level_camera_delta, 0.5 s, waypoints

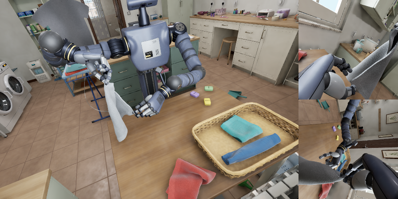R -207 241 479, 36 79 -50, 81 0 58, 0, tips 16 45 124, 28 51 126, 6 44 123, -10 43 56, -22 42 51. L -123 417 494, -91 42 2, 7 10 99, 32, tips 15 -23 124, 24 -71 126, 6 -70 125, -10 -40 67, -21 -39 60. Base. Camera 584, -9 59 80, 99 15 0

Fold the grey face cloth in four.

R500500500t502525488i492486494m498492495r500500500l500500500 L477510498500500500489t501493499i500505499m500505499r500500500l500500500 B500500500
